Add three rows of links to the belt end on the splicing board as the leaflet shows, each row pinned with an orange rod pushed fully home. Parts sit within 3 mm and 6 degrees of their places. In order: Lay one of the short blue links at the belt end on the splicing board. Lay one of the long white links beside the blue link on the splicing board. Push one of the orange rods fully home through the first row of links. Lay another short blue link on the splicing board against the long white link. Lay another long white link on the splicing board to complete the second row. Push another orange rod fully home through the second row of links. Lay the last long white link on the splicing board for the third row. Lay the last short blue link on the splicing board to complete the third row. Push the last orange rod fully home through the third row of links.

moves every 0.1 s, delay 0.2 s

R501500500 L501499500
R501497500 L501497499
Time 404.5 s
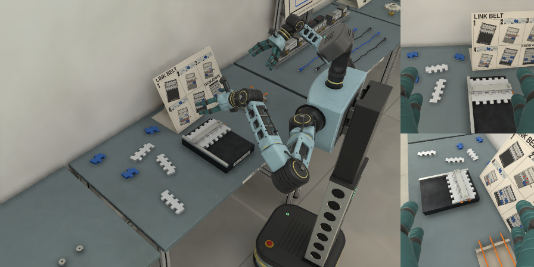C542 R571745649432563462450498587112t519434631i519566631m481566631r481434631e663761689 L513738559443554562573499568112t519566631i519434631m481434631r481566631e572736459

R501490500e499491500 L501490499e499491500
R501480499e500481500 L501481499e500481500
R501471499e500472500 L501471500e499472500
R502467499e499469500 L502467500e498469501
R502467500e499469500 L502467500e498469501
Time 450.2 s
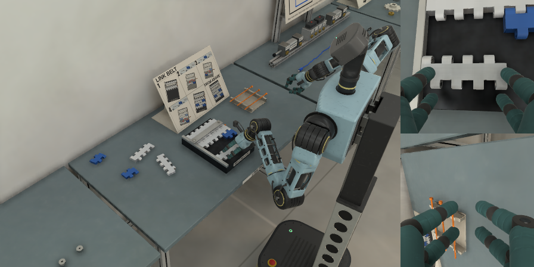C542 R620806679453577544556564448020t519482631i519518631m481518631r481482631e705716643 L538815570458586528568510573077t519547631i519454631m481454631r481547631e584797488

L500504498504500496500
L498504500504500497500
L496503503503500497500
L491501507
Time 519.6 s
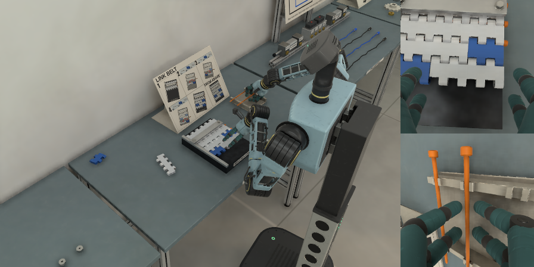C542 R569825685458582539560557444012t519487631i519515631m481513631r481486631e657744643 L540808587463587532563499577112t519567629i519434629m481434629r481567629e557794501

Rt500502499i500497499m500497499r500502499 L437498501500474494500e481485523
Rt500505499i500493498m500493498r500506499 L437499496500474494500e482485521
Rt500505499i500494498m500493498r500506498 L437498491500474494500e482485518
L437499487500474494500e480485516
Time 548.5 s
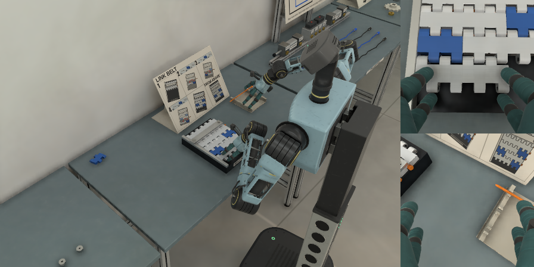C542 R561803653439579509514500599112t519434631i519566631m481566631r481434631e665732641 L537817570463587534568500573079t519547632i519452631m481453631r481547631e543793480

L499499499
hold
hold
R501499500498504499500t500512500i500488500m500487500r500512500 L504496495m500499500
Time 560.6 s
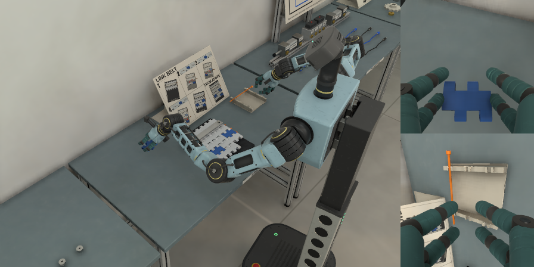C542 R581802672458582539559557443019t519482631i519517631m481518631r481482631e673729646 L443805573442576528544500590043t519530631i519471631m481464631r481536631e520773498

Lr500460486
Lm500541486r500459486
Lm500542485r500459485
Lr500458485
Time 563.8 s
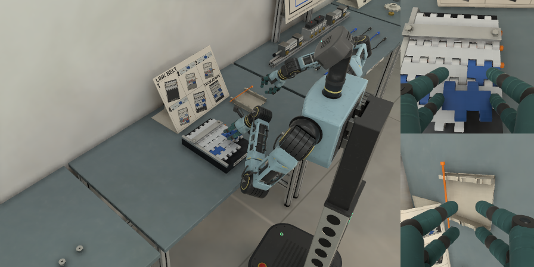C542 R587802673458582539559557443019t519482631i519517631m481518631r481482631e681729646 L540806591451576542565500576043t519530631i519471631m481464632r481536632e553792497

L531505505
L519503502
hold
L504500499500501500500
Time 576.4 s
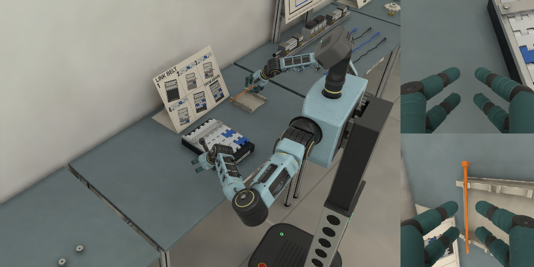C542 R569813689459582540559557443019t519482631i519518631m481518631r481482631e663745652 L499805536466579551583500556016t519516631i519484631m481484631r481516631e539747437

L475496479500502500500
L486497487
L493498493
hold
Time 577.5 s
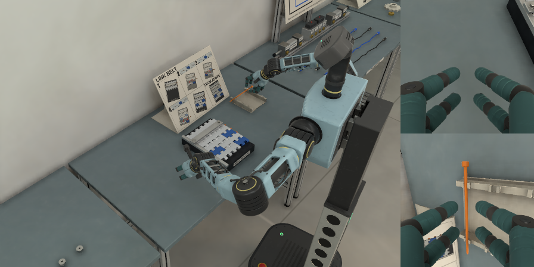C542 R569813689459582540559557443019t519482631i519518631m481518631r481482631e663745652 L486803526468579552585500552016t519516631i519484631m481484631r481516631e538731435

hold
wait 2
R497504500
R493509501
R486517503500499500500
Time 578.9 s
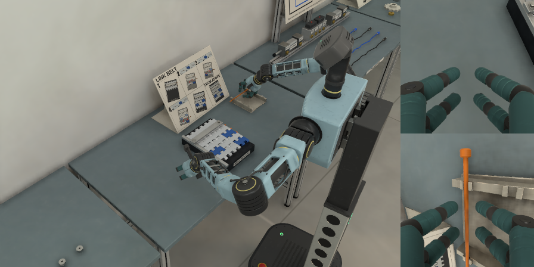C542 R561824693458582539560557444019t519482631i519518631m481518631r481482631e653753651 L486803526468579552585500552016t519516631i519484631m481484631r481516631e538731435

hold
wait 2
R500498499
hold
hold
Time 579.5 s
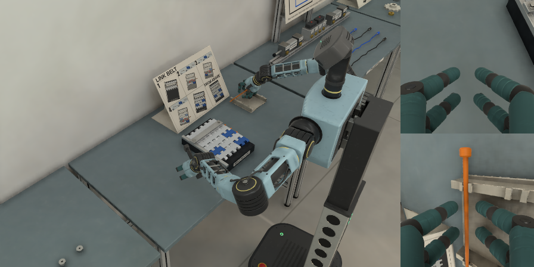C542 R560826694458582539560557444019t519482631i519518631m481518631r481482631e652754651 L486803526468579552585500552016t519516631i519484631m481484631r481516631e538731435

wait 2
Rt500505500i500494500m500495500r500505500
hold
Rt500505500m500495500r500506500
Rt500505500i500496500m500495500r500505500
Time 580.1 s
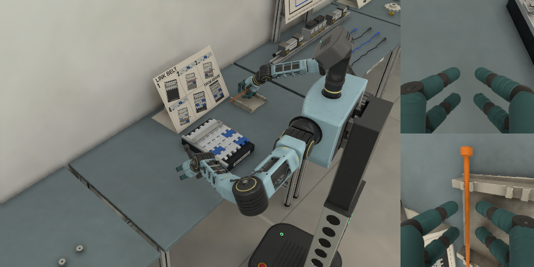C542 R560825694458582539560557444018t519482631i519517631m481517631r481483631e652754651 L486803526468579552585500552016t519516631i519484631m481484631r481516631e538731435

Rt500503499i500495498m500495498r500505498
Rt500503500i500498500m500497500r500503500
Rt500503499i500495498m500495498r500505498
Rt500505498i500492497m500493497r500508497
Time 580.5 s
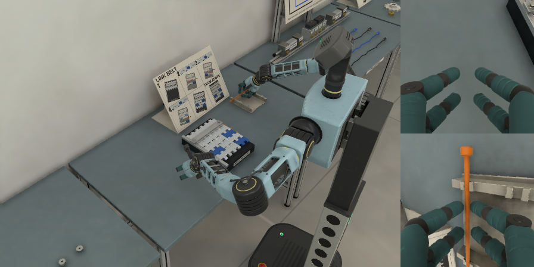C542 R560825694458582539560557444005t519489631i519511631m481511631r481489631e652754651 L486803526468579552585500552016t519516631i519484631m481484631r481516631e538731435

Rm500493497
hold
R501498499
R501495499
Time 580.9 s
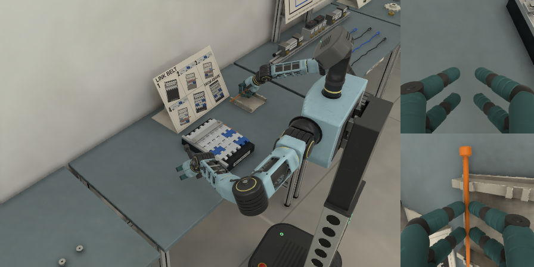C542 R560825694458582540560557444001t519491630i519509630m481509630r481491630e652754651 L486803526468579552585500552016t519516631i519484631m481484631r481516631e538731435

R501490499
R501486499
R501484499
R501485500
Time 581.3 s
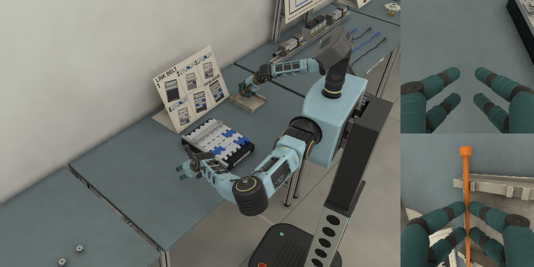C542 R560824693458582540560557444001t519491630i519508630m481509630r481491630e652754651 L486803526468579552585500552016t519516631i519484631m481484631r481516631e538731435

R501488500
hold
hold
hold
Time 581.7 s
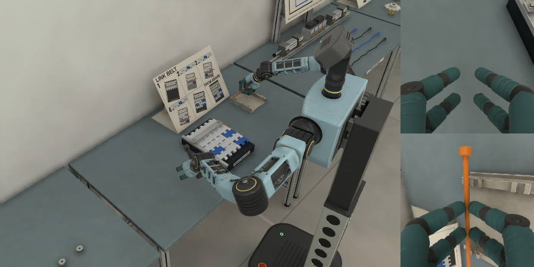C542 R560820693458582540560557444001t519491630i519508630m481509630r481491630e654752652 L486803526468579552585500552016t519516631i519484631m481484631r481516631e538731435

hold
R503495492
R506490482499500499500
R511485465497500498500
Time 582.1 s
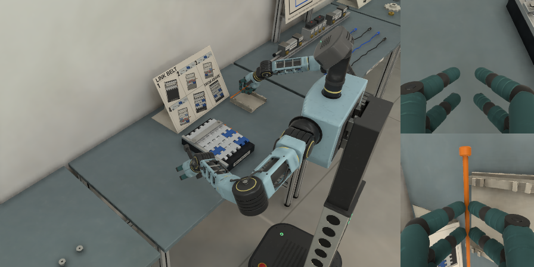C542 R560819693458582539560557444001t519491630i519508630m481509630r481491630e654752652 L486803526468579552585500552016t519516631i519484631m481484631r481516631e538731435

R515482452496500496500
R518482440495500495500
R519485433494500494500
R520490430494500494500
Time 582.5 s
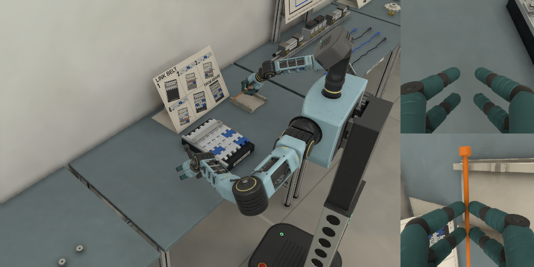C542 R563814683460584537561555442001t519491630i519508630m481509630r481491630e658749652 L486803526468579552585500552016t519516631i519484631m481484631r481516631e538731435

R521495429494500493500
R522500428494500493500e502498500
R522504428493500493500
R521509430493500493500
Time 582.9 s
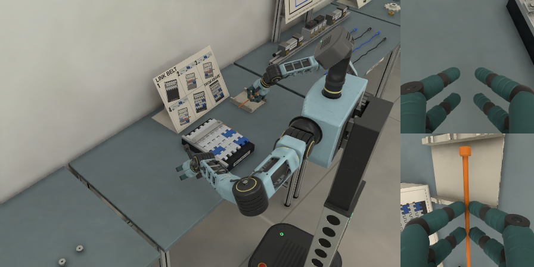C542 R569811661466588533564548439001t519491630i519508630m481509630r481491630e662747652 L486803526468579552585500552016t519516631i519484631m481484631r481516631e538731435

R520514433494500494500
R516518440495500494500
R510519448496500495500
R499516455497500497500
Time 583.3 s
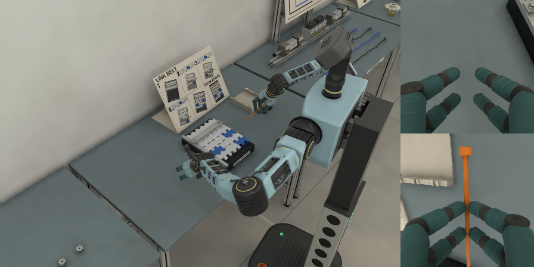C542 R576814640472592527567539437001t519491630i519508630m481509630r481491630e662748651 L486803526468579552585500552016t519516631i519484631m481484631r481516631e538731435

R489513460498500498500
R485508469
R486504477
R491502487499500500500
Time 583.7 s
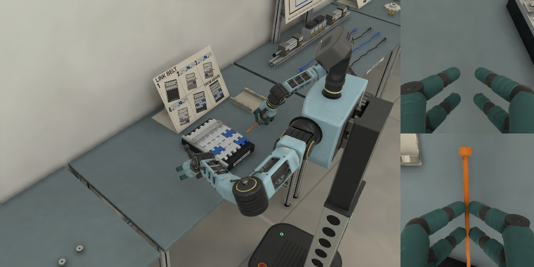C542 R575820625475594525568535435001t519491630i519508630m481509630r481491630e656756650 L486803526468579552585500553016t519516631i519484631m481484631r481516631e538731435

hold
hold
hold
hold
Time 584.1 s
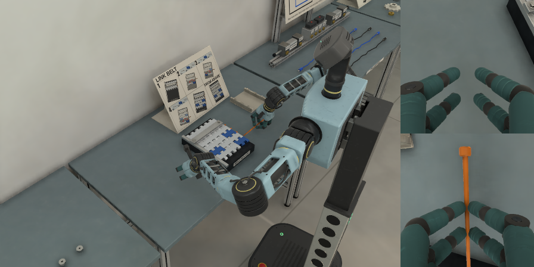C542 R572820621476594524568534435001t519491630i519508630m481509630r481491630e650760648 L486803526468579552585500552016t519516631i519484631m481484631r481516631e538731435

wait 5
R498500498
R496500495
R493500493
R492499490
R489499487
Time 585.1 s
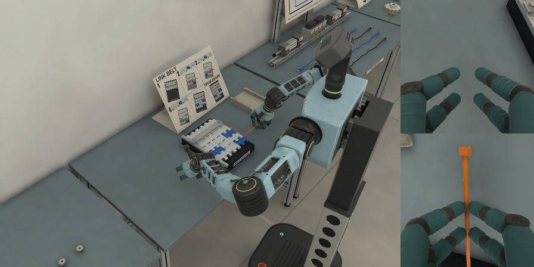C542 R571821620475594524568534435001t519491630i519508630m481509630r481491630e649761648 L486803526468579552585500552016t519516631i519484631m481484631r481516631e538731435

R485499483
R482500479
R479500477
R478500475e468511489
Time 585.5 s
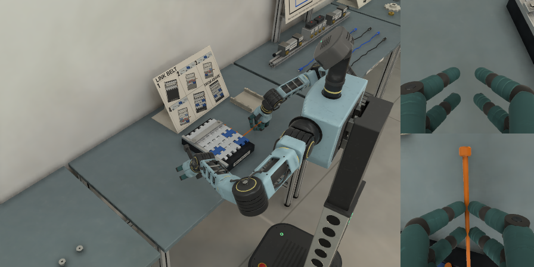C542 R568820617476594524568534435001t519491630i519508630m481509630r481491630e644764647 L486803526468579552585500552016t519516631i519484631m481484631r481516631e538731435

R479499476
R482499479
R486499484
R492499490
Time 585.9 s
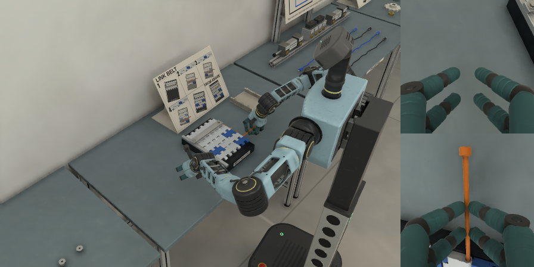C542 R561821609476594524568534435001t519491630i519508630m481509630r481491630e635767643 L486803526468579552585500553016t519516631i519484631m481484631r481516631e538731435

hold
hold
hold
R501500500
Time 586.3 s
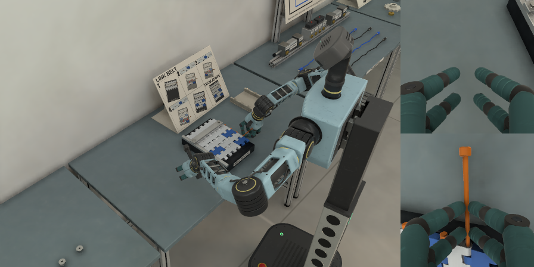C542 R557820605476594524568534435001t519491630i519508630m481509630r481491630e630769641 L486803526468579552585500552016t519516631i519484631m481484631r481516631e538731435

hold
Rt500502500i500494498m500495499r500505498
Rt500501499i500498499m500498499r500502499
Rt500499500i500501500m500501500r500499500
Rt500497500i500504500m500503500r500497500
Rt500495500i500505500m500505500r500495500
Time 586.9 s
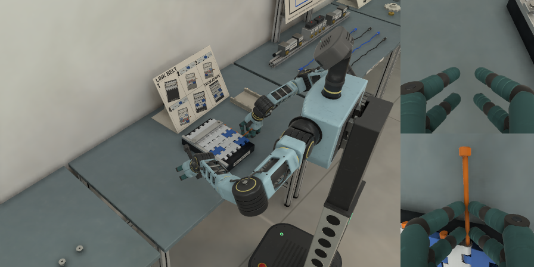C542 R557821605475594524568534435002t519490630i519509631m481509630r481491630e629769641 L486803526468579552585500552016t519516631i519484631m481484631r481516631e538731435

Rt500493500i500508500m500508500r500492500
Rm500506500
Rt500497501
R502499501m500502501
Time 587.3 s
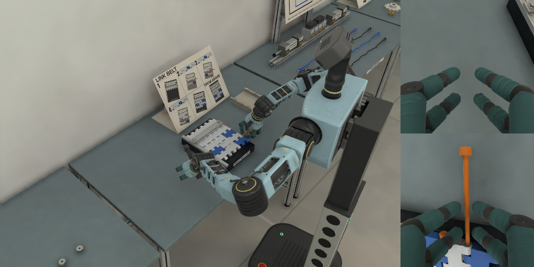C542 R557821605475594524568534435014t519484630i519515631m481515630r481485630e629769641 L486803526468579552585500552016t519516631i519484631m481484631r481516631e538731435

R506499505
R512499511
R521498520
R529497528
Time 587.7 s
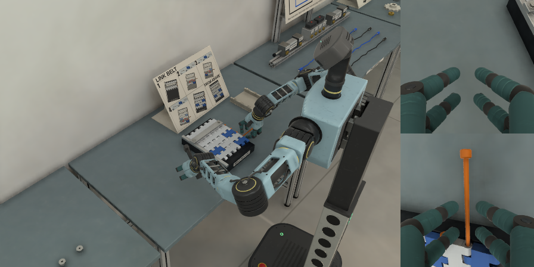C542 R557820606476594524568534435019t519482631i519518631m481518631r481482631e630769641 L486803526468579552585500552016t519516631i519484631m481484631r481516631e538731435

R536498535t500499500
R539499538
R536499536500499500500
R531499531
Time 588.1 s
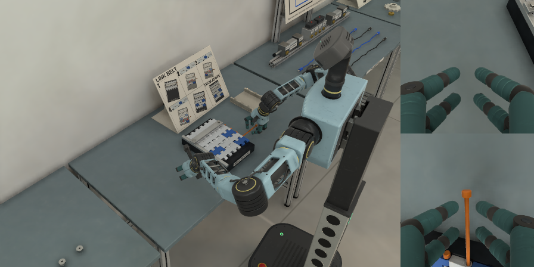C542 R566820614475594524568534435019t519482631i519518631m481518631r481482631e640765646 L486803526468579552585500552016t519516631i519484631m481484631r481516631e538731435

R524500523
R517500516
R510500509
hold
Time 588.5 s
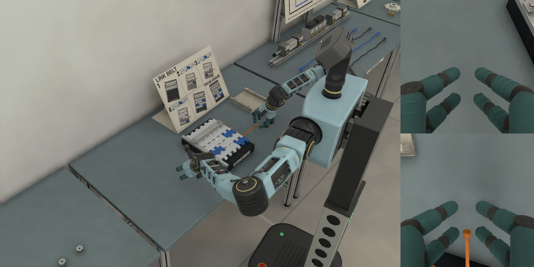C542 R575820624475594523568534436020t519482631i519518631m481518631r481482631e653758649 L486803526468579552585500552016t519516631i519484631m481484631r481516631e538731435

hold
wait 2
R496498505
R491497509
R488497507
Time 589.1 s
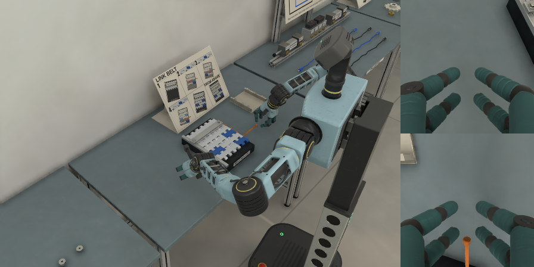C542 R577820626475594523568534436020t519482631i519518631m481518631r481482631e656756650 L486803526468579552585500552016t519516631i519484631m481484631r481516631e538731435

R486498500
R484499491
R481499483
R477499477
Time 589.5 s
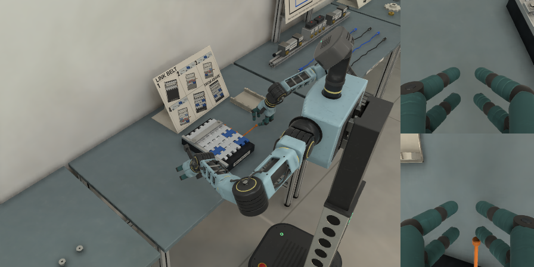C542 R573819627475594523568534436020t519482631i519518631m481518631r481482631e654756650 L486803526468579552585500552016t519516631i519484631m481484631r481516631e538731435

R475499472e464516492
R473500471
R473499470
R474499472
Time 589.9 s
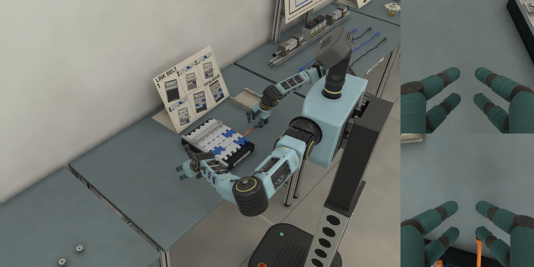C542 R567819621475594523568534435020t519482631i519518631m481518631r481482631e645761648 L486803526468579552585500553016t519516631i519484631m481484631r481516631e538731435

R477499474
R481499479
R487499484
R491500489
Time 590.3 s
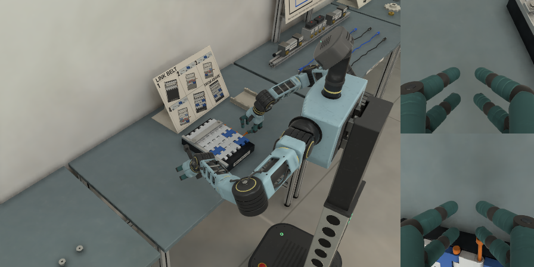C542 R558819612475594523568534435020t519482631i519518631m481518631r481482631e634766644 L486803526468579552585500553016t519516631i519484631m481484631r481516631e538731435

R494500492
R496500495
R499499498
R504499502
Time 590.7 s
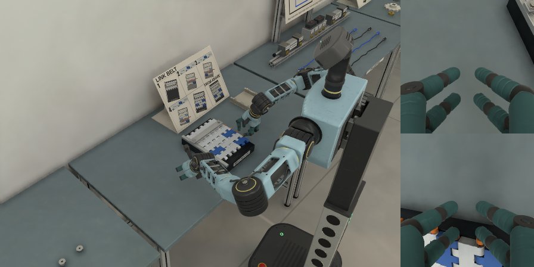C542 R554819608475594523568534436020t519482631i519518631m481518631r481482631e628768641 L486803526468579552585500552016t519516631i519484631m481484631r481516631e538731435

R508499504
R513498502
R517497499
R518496496
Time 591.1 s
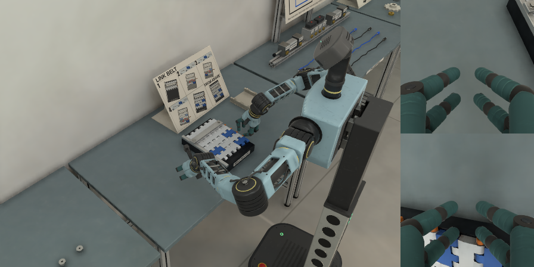C542 R554819608475594523568534436020t519482631i519518631m481518631r481482631e629768641 L486803526468579552585500552016t519516631i519484631m481484631r481516631e538731435

R515497496
R510498497
hold
hold
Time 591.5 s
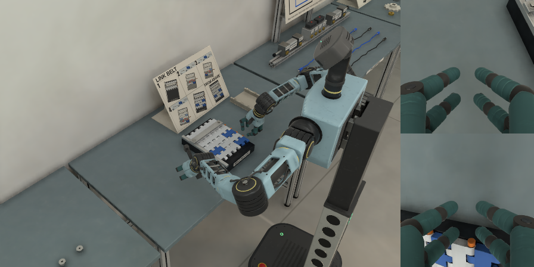C542 R559818607475594523568534436020t519482631i519518631m481518631r481482631e632767643 L486803526468579552585500552016t519516631i519484631m481484631r481516631e538731435

R502499500
hold
hold
R506496508t500494500i500506501m500506500r500494501 Lt500505500i500495500m500495500r500505500
R512492518t500482500i500518501m500518500r500482501 Lt500517500i500483500m500483500r500517500
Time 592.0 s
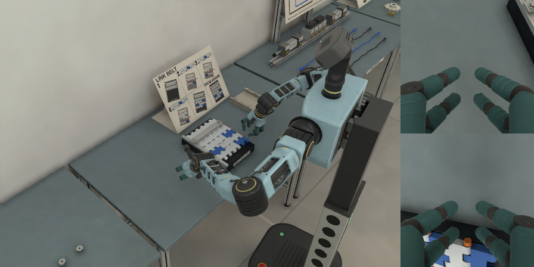C542 R560818607475594523568534436020t519482631i519518631m481518631r481482631e633767643 L486803526468579552585500552016t519516631i519484631m481484631r481516631e538731435

R521486534t500472500i500529501m500529500r500471501 Lt500528500i500472500m500471500r500529500
R529480547t500466500i500537500m500536500r500463500 Lt500535500i500463500m500463500r500537500
R535475555t500468499i500531500m500531500r500469500 Lt500535499i500467500m500467500r500533500
R537473558i500524499m500524499r500476499 Li500474499m500474499r500526499
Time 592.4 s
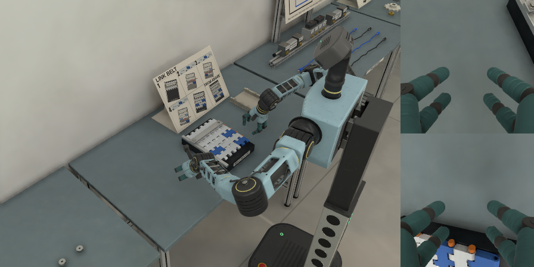C542 R563815613475594523568534436060t519461632i519537632m481537632r481463632e637765645 L486803526468579552585499552054t519537632i519466632m481466632r481534632e538731435

R536473554
R532476548i500506499m500506499r500494499 Li500492499
R525481537i500502499
R518487526
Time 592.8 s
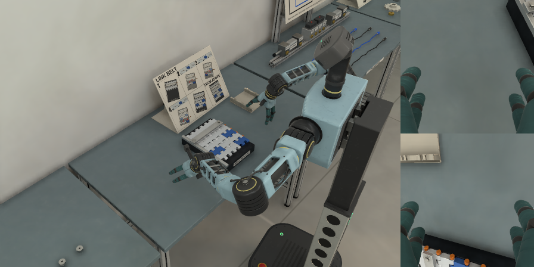C542 R574807631475594523568534436112t519434631i519565632m481565632r481435632e655753651 L487803526468579552585500552112t519566631i519436631m481435632r481564632e538731435

R511492515
hold
hold
hold
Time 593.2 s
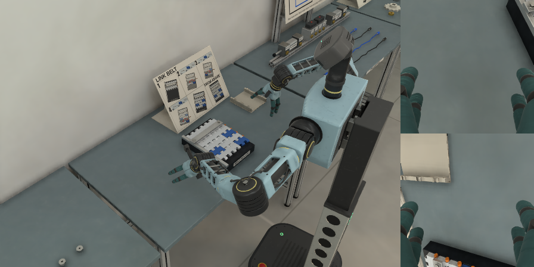C542 R580803639475594523568534436112t519434631i519566631m481566631r481434631e665744652 L486803526468579552585500552112t519566631i519434631m481434631r481566631e538731435

hold
hold
hold
hold
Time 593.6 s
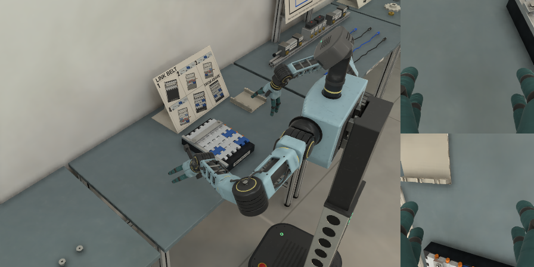C542 R580803639475594523568534436112t519434631i519566631m481566631r481434631e666743652 L486803526468579552585500552112t519566631i519434631m481434631r481566631e538731435

hold
hold
hold
hold
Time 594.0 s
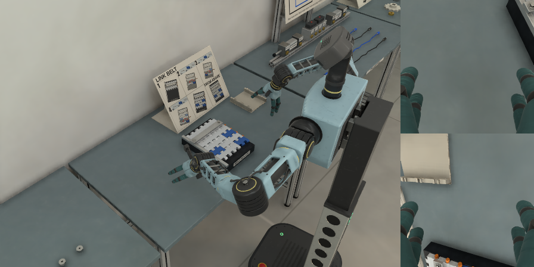C542 R580803639475594523568534436112t519434631i519566631m481566631r481434631e666743652 L486803526468579552585500552112t519566631i519434631m481434631r481566631e538731435

done
